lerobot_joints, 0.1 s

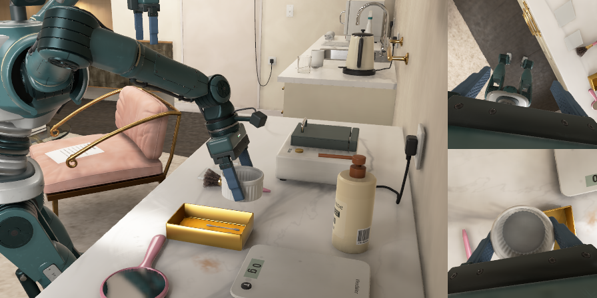R joints 8 112 -28 112 -95 55 -113, 377 -533 1002, 25 -24 -94, -70 -71 0, 89. L joints 136 11 -97 89 -45 94 -104, 353 -15 1255, 0 0 -100, 0 -100 0, 110. Torso joints 434. Camera -92 -1333 1410, 44 84 -33, 89 -46 0
{"right_j1.pos": 7.9, "right_j2.pos": 112.3, "right_j3.pos": -27.6, "right_j4.pos": 112.0, "right_j5.pos": -95.5, "right_j6.pos": 55.1, "right_j7.pos": -113.2, "right_grip.pos": 81, "left_j1.pos": 135.6, "left_j2.pos": 11.4, "left_j3.pos": -96.9, "left_j4.pos": 88.6, "left_j5.pos": -45.4, "left_j6.pos": 94.1, "left_j7.pos": -103.8, "left_grip.pos": 100, "t1.pos": 434.0}

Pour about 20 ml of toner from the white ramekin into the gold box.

{"right_j1.pos": 13.1, "right_j2.pos": 117.7, "right_j3.pos": -36.8, "right_j4.pos": 117.7, "right_j5.pos": -95.1, "right_j6.pos": 50.1, "right_j7.pos": -111.5, "right_grip.pos": 72, "left_j1.pos": 135.7, "left_j2.pos": 11.4, "left_j3.pos": -96.9, "left_j4.pos": 88.7, "left_j5.pos": -45.5, "left_j6.pos": 94.1, "left_j7.pos": -103.8, "left_grip.pos": 100, "t1.pos": 434.1}
